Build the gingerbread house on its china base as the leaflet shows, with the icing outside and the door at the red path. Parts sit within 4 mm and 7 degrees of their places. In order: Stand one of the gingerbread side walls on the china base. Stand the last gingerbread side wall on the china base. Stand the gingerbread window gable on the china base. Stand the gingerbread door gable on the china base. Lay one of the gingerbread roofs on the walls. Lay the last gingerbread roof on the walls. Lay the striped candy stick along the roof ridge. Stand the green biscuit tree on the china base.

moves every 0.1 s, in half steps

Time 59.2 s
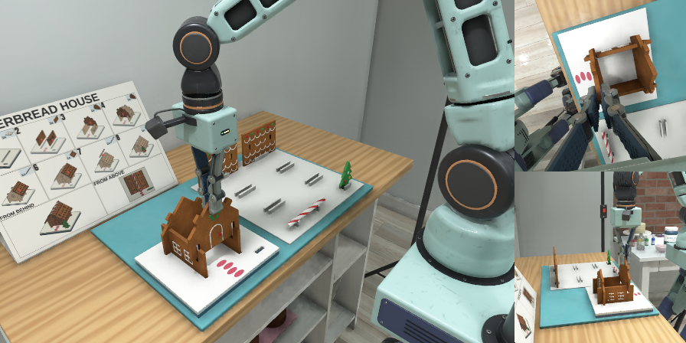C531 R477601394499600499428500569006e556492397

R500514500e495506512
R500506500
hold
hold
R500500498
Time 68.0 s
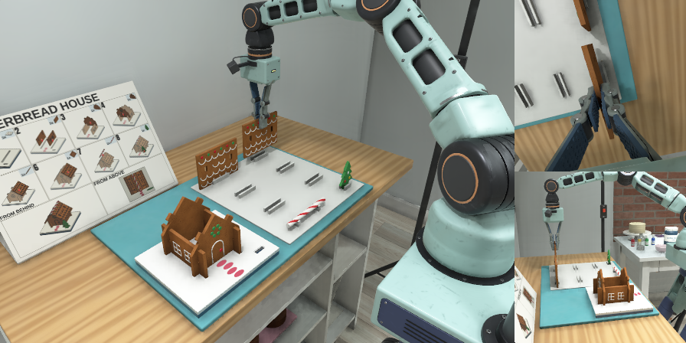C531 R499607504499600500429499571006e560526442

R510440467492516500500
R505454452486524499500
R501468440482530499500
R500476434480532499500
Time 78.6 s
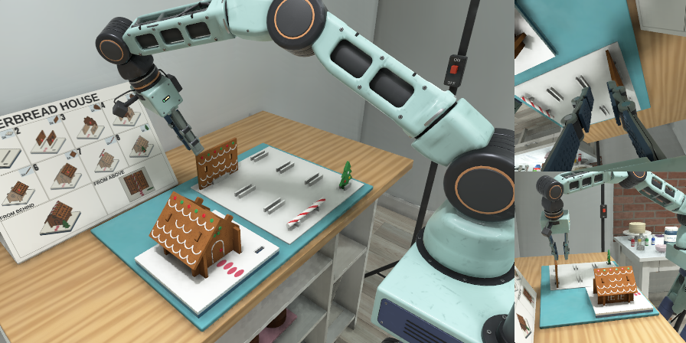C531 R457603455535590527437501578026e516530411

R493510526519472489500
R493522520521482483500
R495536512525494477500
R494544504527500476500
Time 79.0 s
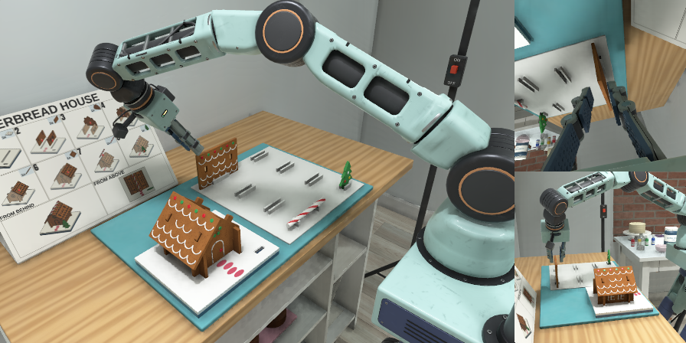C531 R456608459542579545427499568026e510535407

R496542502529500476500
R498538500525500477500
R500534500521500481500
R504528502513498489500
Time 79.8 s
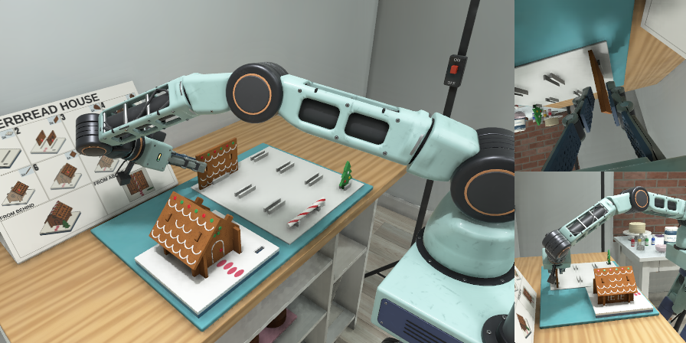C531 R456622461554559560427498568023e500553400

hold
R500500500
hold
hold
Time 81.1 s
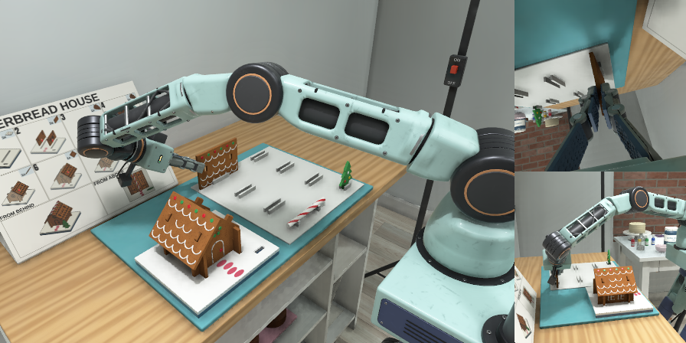C531 R457622460554559560427498568006e500553400

hold
hold
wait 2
R500492500
R500484500e502496508
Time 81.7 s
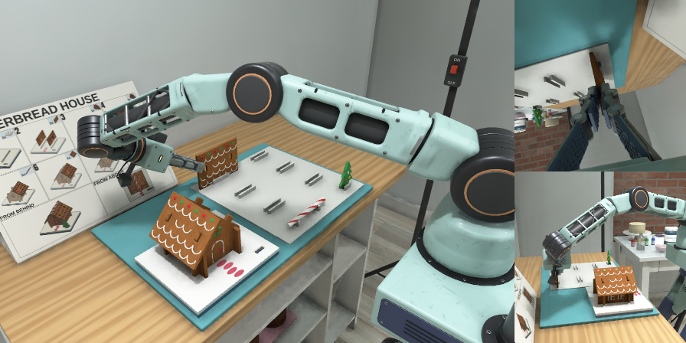C531 R457622460554559560427498568006e500553400

R500480500
R500480502
hold
R500494500
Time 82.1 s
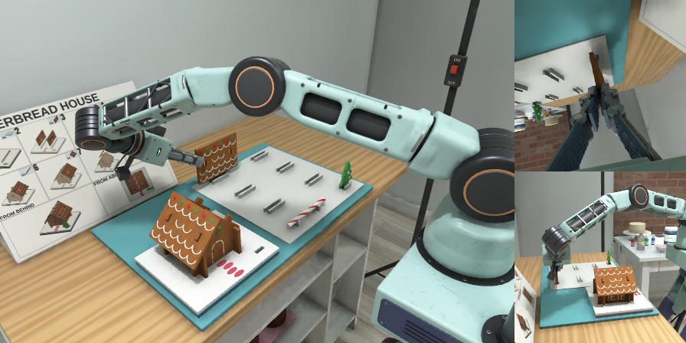C531 R457618461554559560427498568006e501551401

hold
hold
R504492498
R508480496
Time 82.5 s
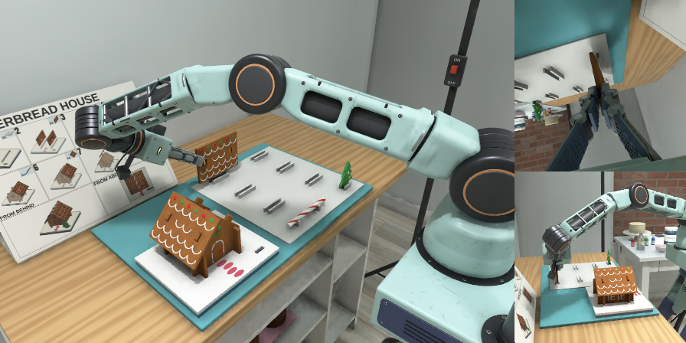C531 R457617460554559560427498568006e501550401

R519460491
R527450486500498498500
R531456480501486490500
R536472474501476484500
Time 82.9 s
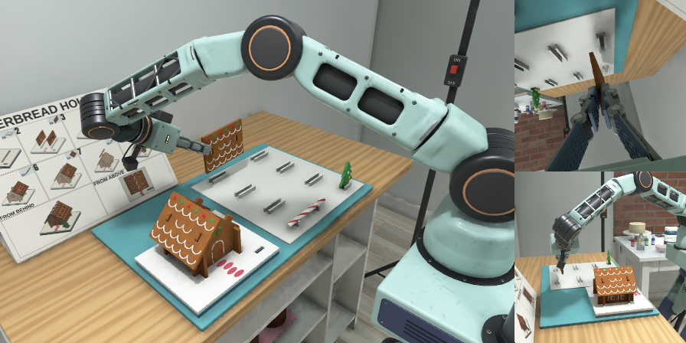C531 R463608457552556565422501562006e506537400

R538484468501472482500
R540486466501470480500
R542486466499470480500
R542486468499470480500
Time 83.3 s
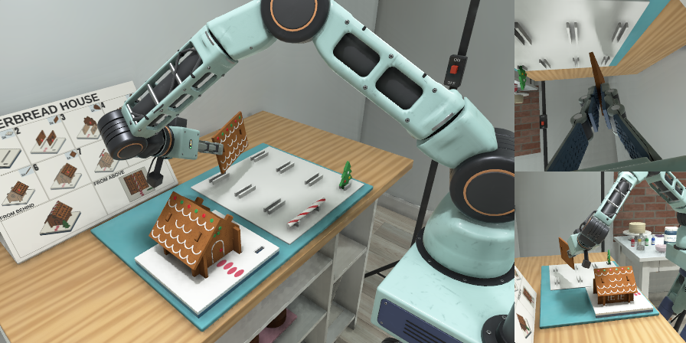C531 R472605450542549576410512542006e514522395

R544486468499470480500
R542488466501472482500
R540490466501472482500
R540490466501470480500
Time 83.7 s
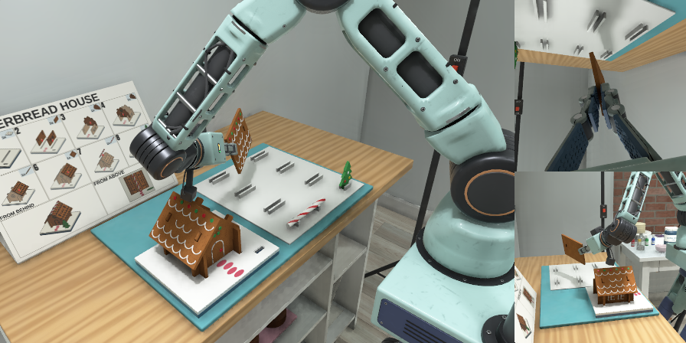C531 R482603442529543585405525520006e521511390

R538490466501470480500
R534492466499472482500e531468486
R528492462499472482500e529472486
R526494459501470480500
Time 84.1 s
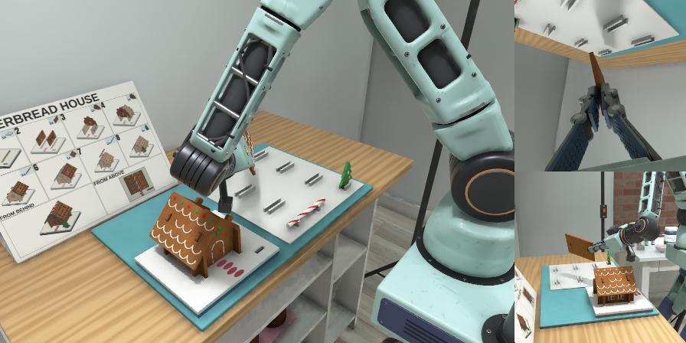C531 R490601434514540591408538498006e529503386

R521496453501470480500
R513496449501472482500
R509500446501472482500
R505502444501470482500
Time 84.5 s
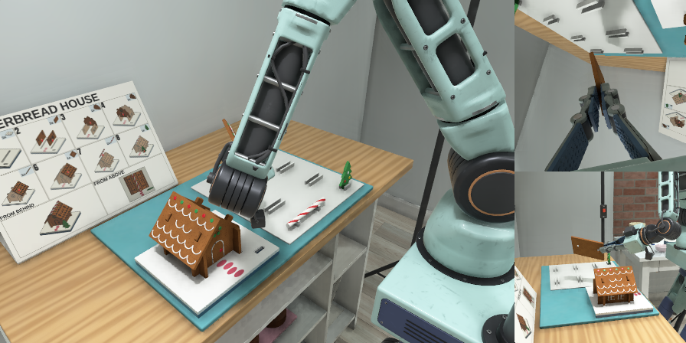C531 R493601423498538592417551477006e533499380

R503504444501470482500
R501506442501470482500
R501506442501470480500
R501504444501470482500
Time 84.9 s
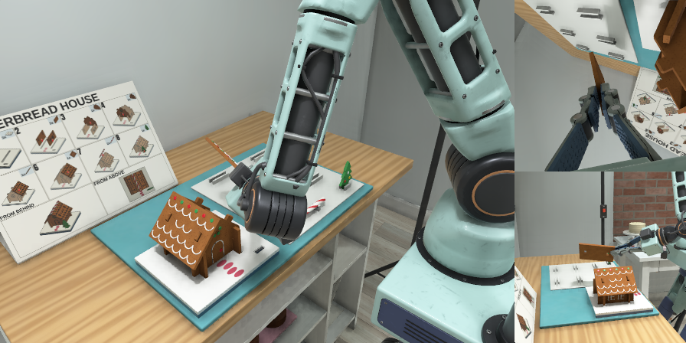C531 R494602410482539590432562460006e535497375

R503504446499470482500
R501508446499472482500
R495518448501478486500
R485526453501484490500
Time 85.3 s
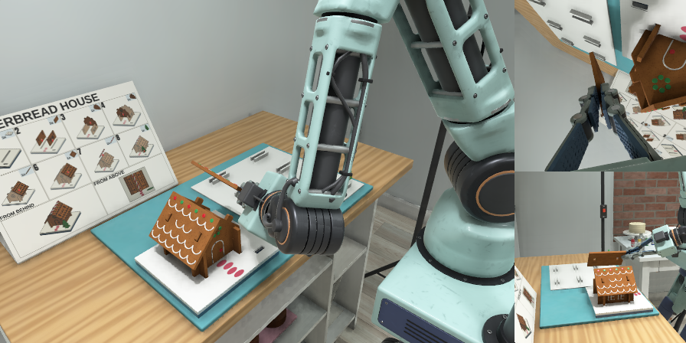C531 R494604399469541586449568448006e537496371

R482530465500490494500
R483528477
R487524487
R491516489
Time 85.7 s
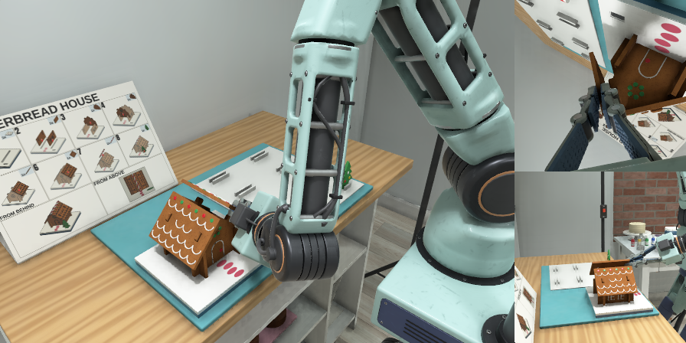C531 R491610394468542585451569447006e529501369

R496508494
hold
hold
hold
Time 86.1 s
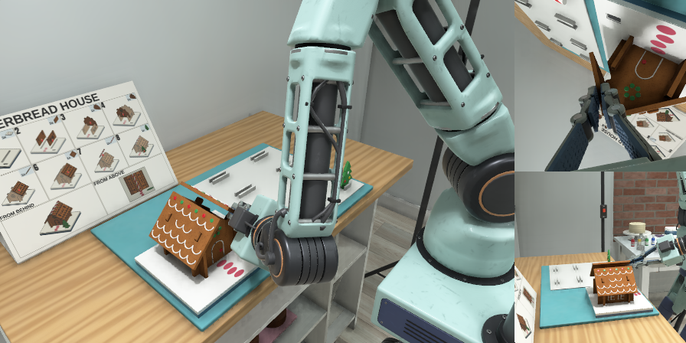C531 R490611394468542585451569447006e528502369

R498504498
R496506496
R496506496
R498504496
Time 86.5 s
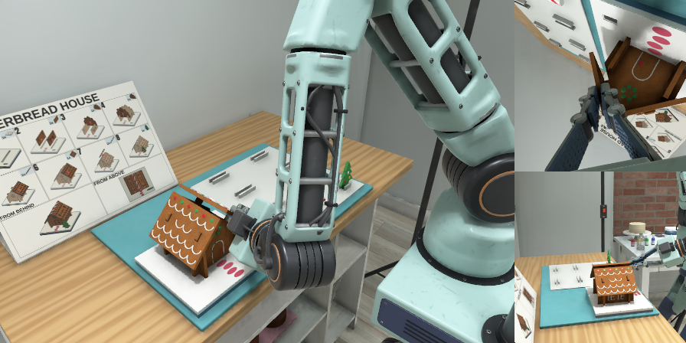C531 R490612393468542585451569447006e526503369

R498504496
R496504496
hold
hold
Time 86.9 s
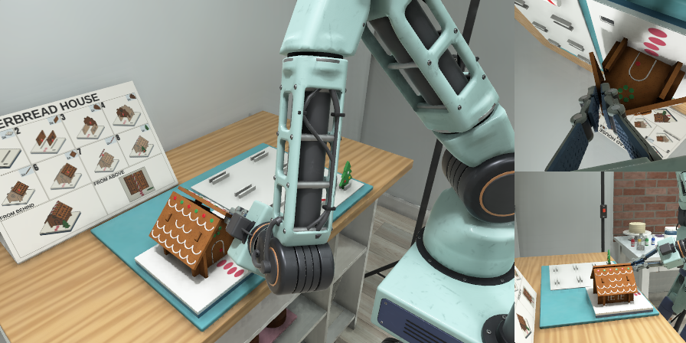C531 R489612393468542585451569447006e525504368

hold
R500502498
R498504498
R496506498
R496504498
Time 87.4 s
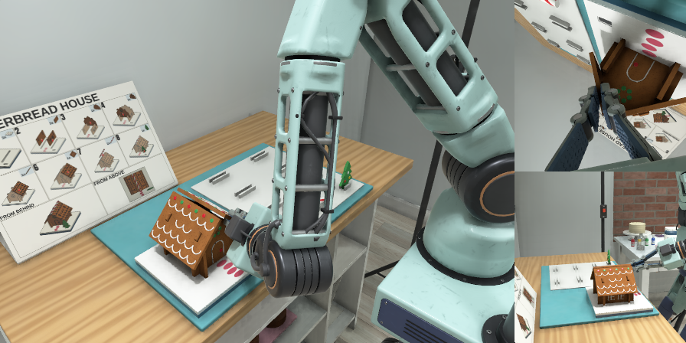C531 R489613392468542585451569447006e524504368

R498504498
hold
R500502500
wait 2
R498502500
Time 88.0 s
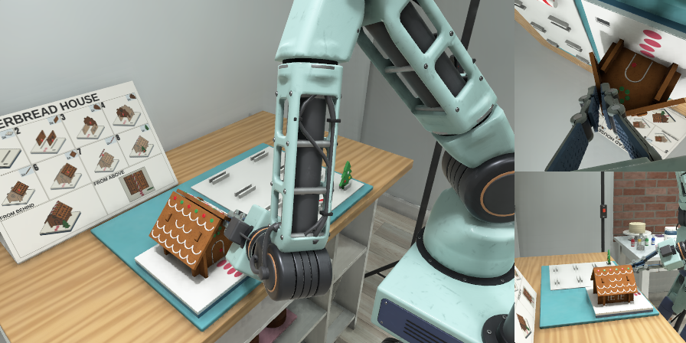C531 R489614392467542585451569447006e523505368

hold
hold
R500500498
hold
hold
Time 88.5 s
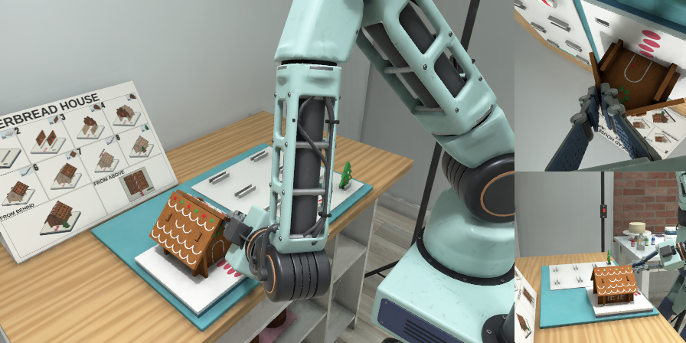C531 R488614392468542585451569447006e523505368

R500500500500500500516
hold
hold
hold
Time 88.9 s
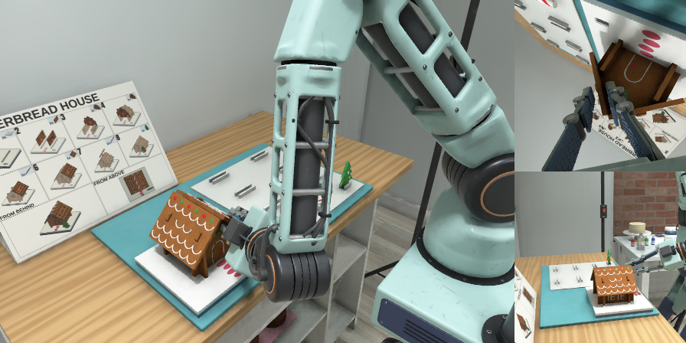C531 R488614392468542585451569447022e523505367

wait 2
R504498492
R511496485
R515492477
R517490475498502502500
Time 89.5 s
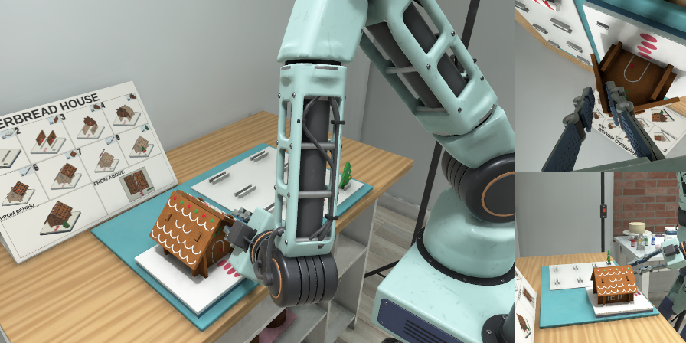C531 R490613389468542585451569447022e524505366

R517490477494510504500
R517488481490518507500
R518492493485524511500
R522496503483528513500
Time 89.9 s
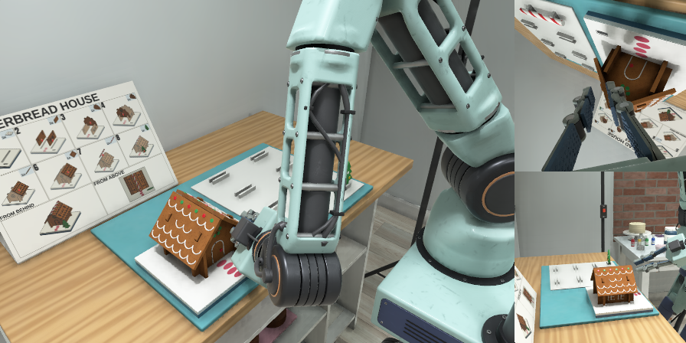C531 R494611385475547585441562448022e528502365

R523502511481530513500
R523502513481530513500
R525502515481530513500
R525504513481530513500
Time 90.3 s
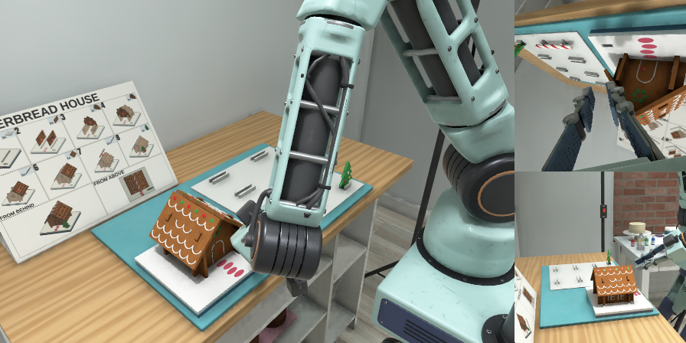C531 R499611387489557582425549456022e533498369

R523504513481530513500
R523502515481530513500
R523502515481530515500
R523504515481530513500
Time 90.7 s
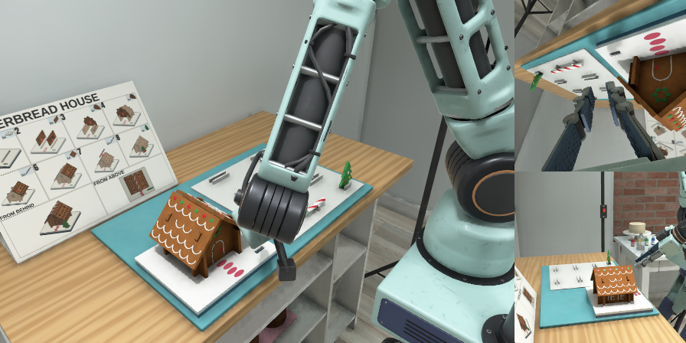C531 R504611390500567574412535468022e541493373

R521504515481530513500
R519504517481530513500
R519504519481530513500
R521506521481530513500
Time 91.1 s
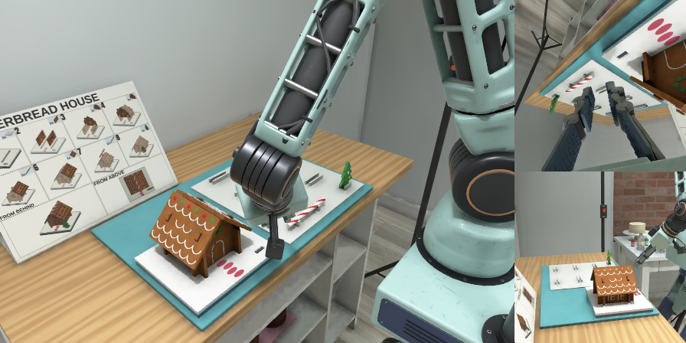C531 R508612394508578562403522486022e550490376

R524508527481530513500
R528508536481530513500
R526510540483530513500
R522512541483530515500
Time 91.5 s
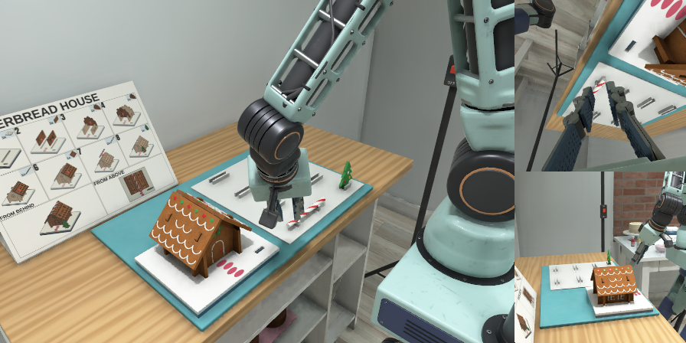C531 R513614401513587548401511506022e559487377

R520514541481528515500
R520514541481528513500
R520512543481530513500
R519510545481530513500
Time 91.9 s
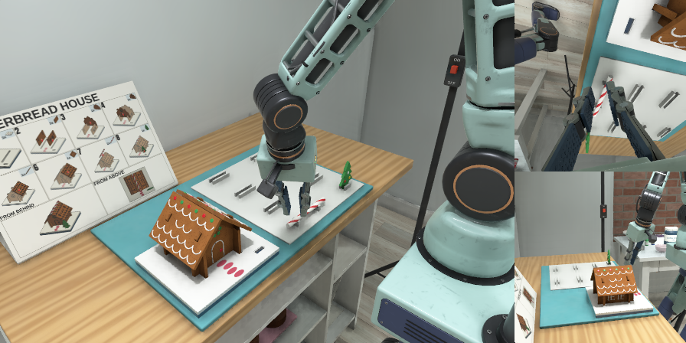C531 R517617411513594532404504527022e564486379

R521510545483530515500
R520514543483530515500
R518514543481530513500
R517514545481530513500
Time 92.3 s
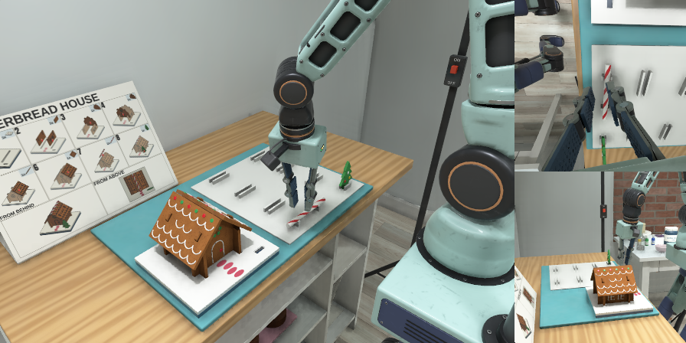C531 R521619421508598516412499548022e567486383

R519514545483530513500
R520514541483528513500
R516516533485524511500
R511518525489520509504
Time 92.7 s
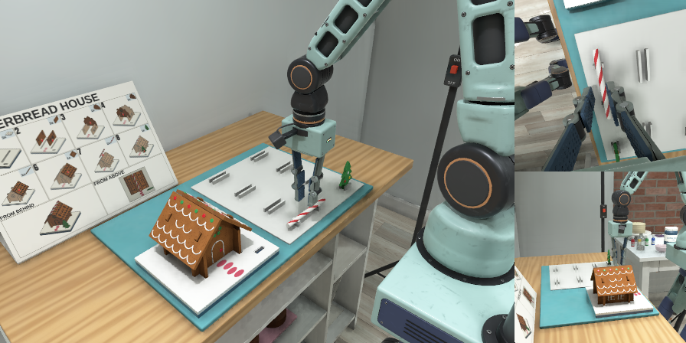C531 R525622430501600502424499565022e568487391

R505528514494510506500
R501536510498504502506
R500534504
R500526500
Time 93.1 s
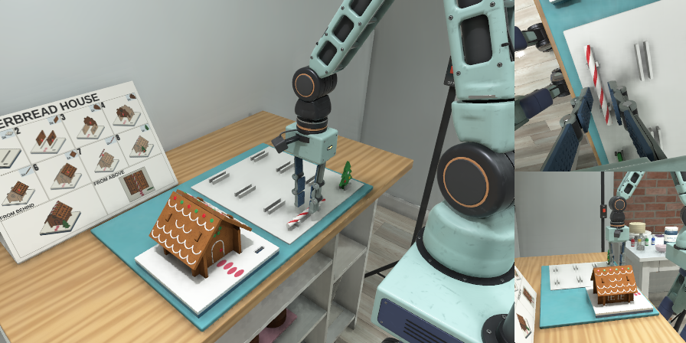C531 R525629432498600499428500569028e566490399

R500514498
hold
R500500500
hold
R500500500500500500494
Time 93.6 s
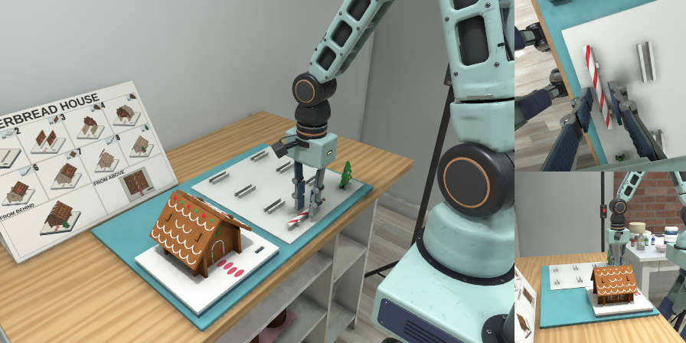C531 R525631432498600499428499569028e565491400

R502504498
R502506498500500500472
hold
R500502500
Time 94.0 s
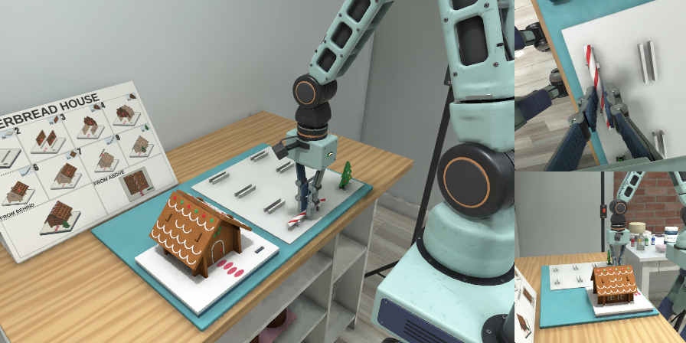C531 R526632432498600499428499569010e564491400

hold
hold
hold
hold
hold
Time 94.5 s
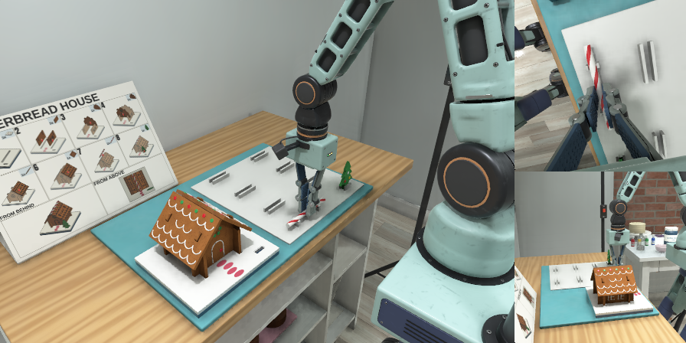C531 R526632432498600499428499569009e564491400

R500492500
R500484498
R500476500
R498468500500504500500
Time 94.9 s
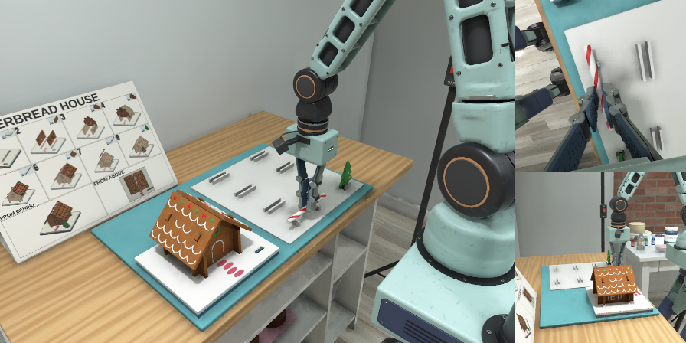C531 R526628432498600500428499570009e566490398

R496450498500510500500
R492434496500514500500
R482438491498522500500
R473450488498528500500
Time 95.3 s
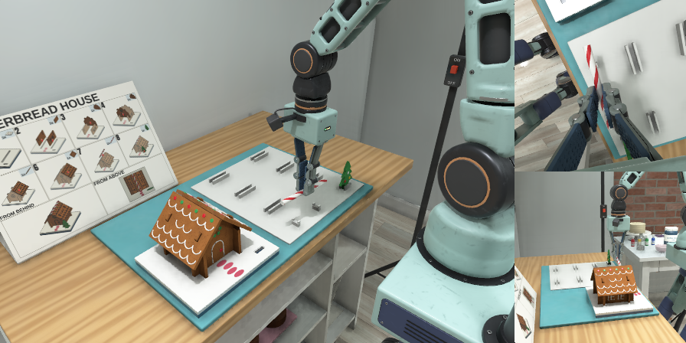C531 R523615431498600500439499579009e570486388

R465460486498532498500
R463468482500536500500
R461474482500536500500
R463474482500536500500
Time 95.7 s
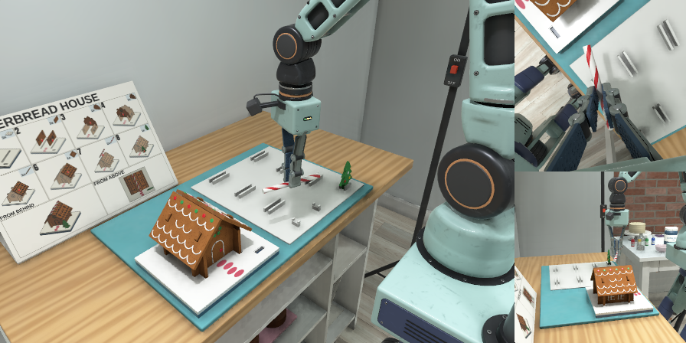C531 R514608427499600500461499592009e570485384

R461474484500536500500
R461474484498536502500
R461474484498536502500
R461474482500536500500
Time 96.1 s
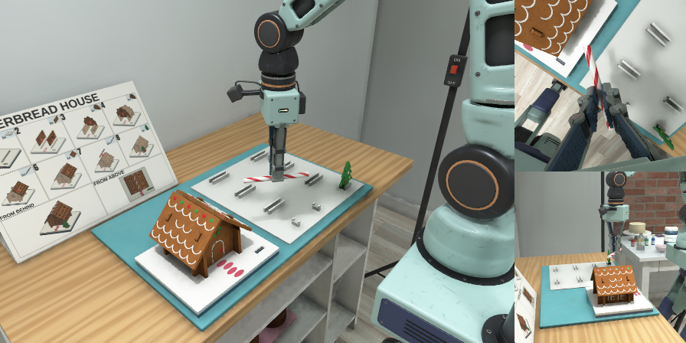C531 R506602424498600500488499599009e569485383

R463476480500536500500
R461476480500536500500
R461476482500536500500
R461478480500536500500
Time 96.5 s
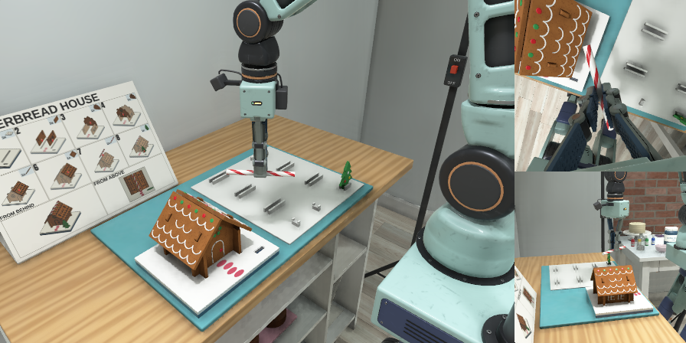C531 R497597420499600501516499599009e567486383

R457480478500536502500
R451482475500536502500
R442486471498536500500
R436492466498536500500
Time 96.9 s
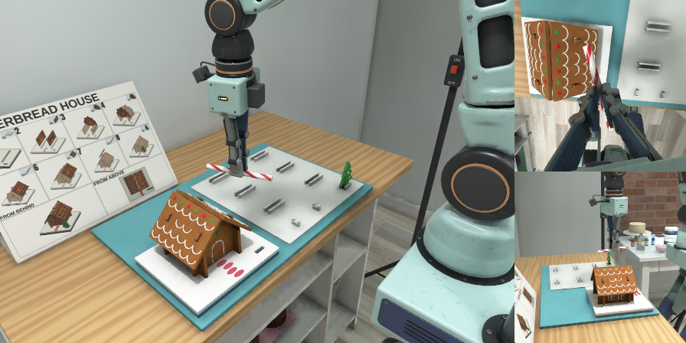C531 R486593414500600501542499591009e562487384

R432498462500536500500
R434500460500536502500e461516516
R440502462500534502500
R452506471500528502500
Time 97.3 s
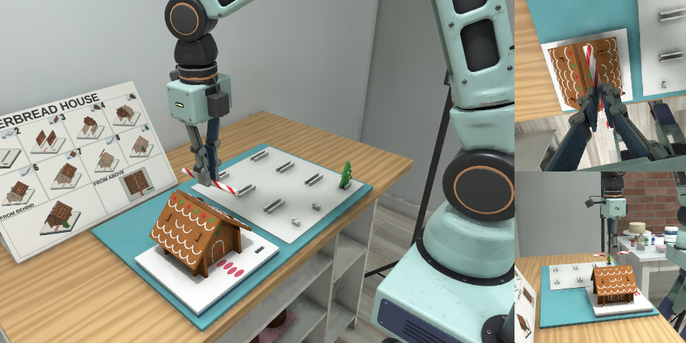C531 R473593406500600501564499577009e553490387

R465510478500518502500
R481516487500508502500
R492520494
R496524496500502500500
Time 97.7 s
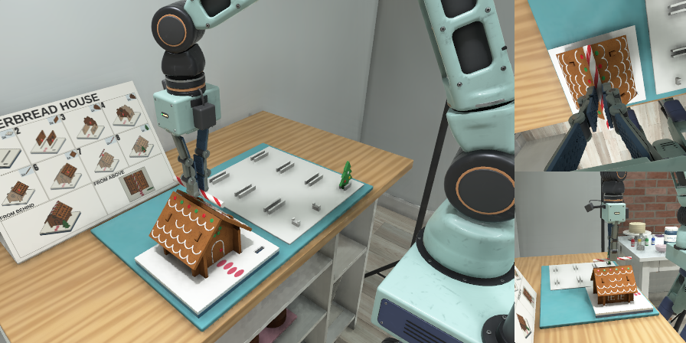C531 R469597403499600501569499573009e549492388

R498522498
R500520498
hold
hold
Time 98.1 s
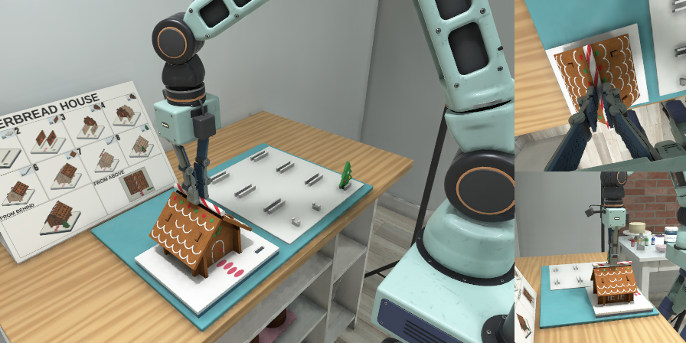C531 R469600403500600502569499572009e547493388

R498500500
hold
hold
R500502500
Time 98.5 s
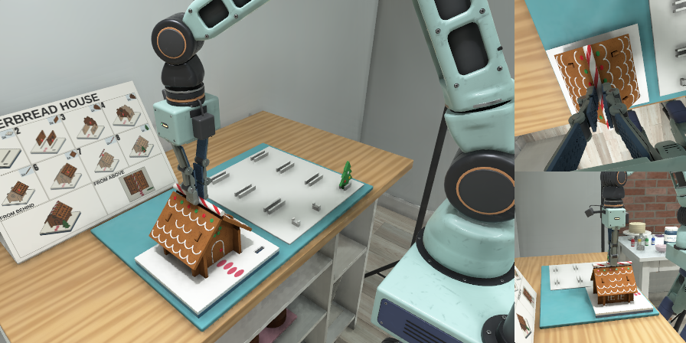C531 R469600403500600502569499572009e547493388

R498506500
R498506498
R498504498
hold
hold
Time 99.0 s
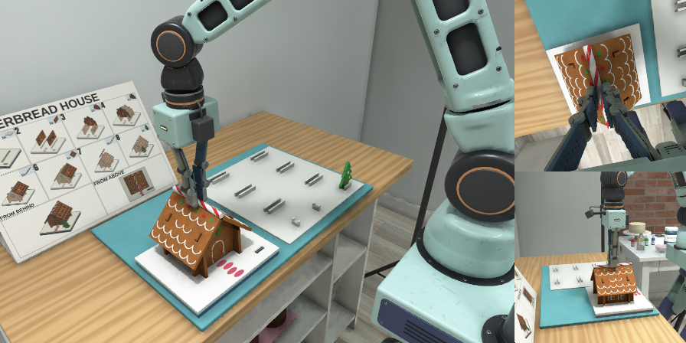C531 R468602403500600502569499572009e546493389

hold
hold
R502502502
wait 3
R500500498500500500514
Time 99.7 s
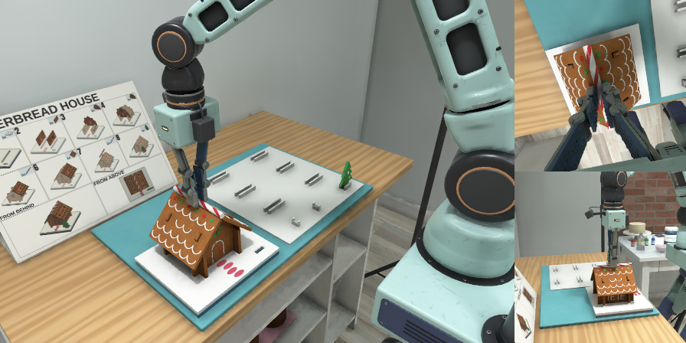C531 R468602403500600502569499572009e546493389

hold
hold
hold
hold
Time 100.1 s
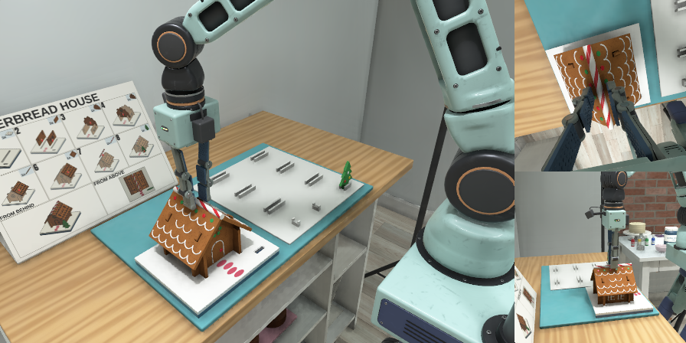C531 R468602403500600501569499572024e546493389

hold
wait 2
R500490500
R500480500
R502468502
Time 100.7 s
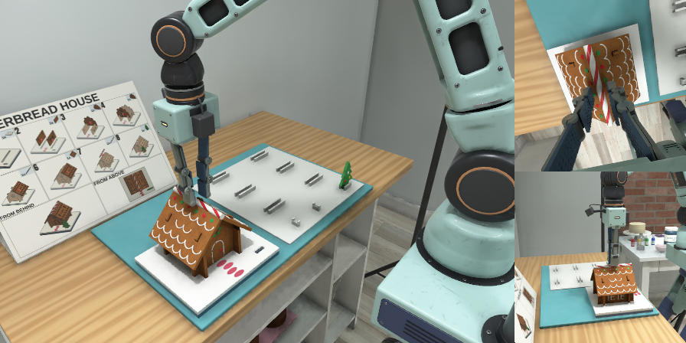C531 R469599403500600502569499572024e547493388

R506462506500498502500
R521466517500490504500
R540476530500482506500
R554492543499474510500
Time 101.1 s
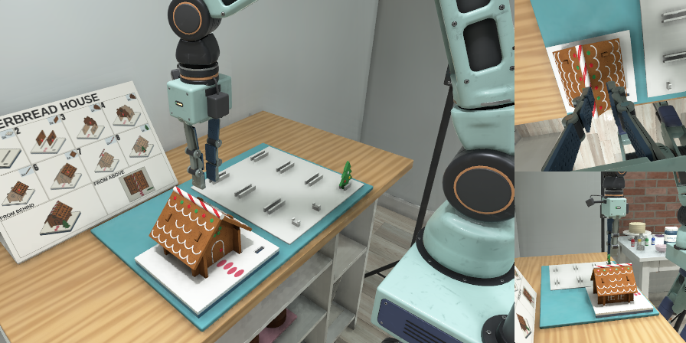C531 R474592408495600501562502579024e555490386

R561506550499468512500
R567512550499466512500
R569512550499466512500
R567510550499466512500
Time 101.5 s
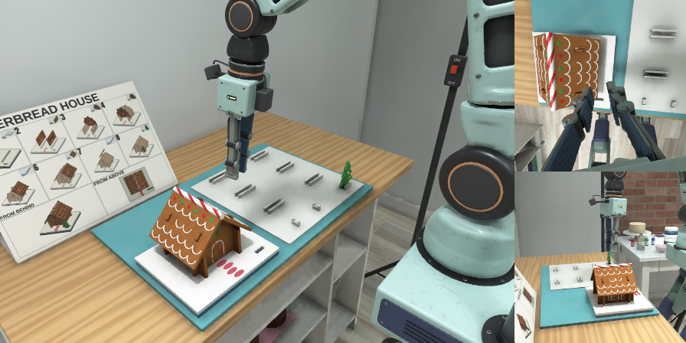C531 R489595418485599498540508592024e566486383

R567510552499464512500
R569508552501464512500
R569508552501464512500
R569508550499464512500
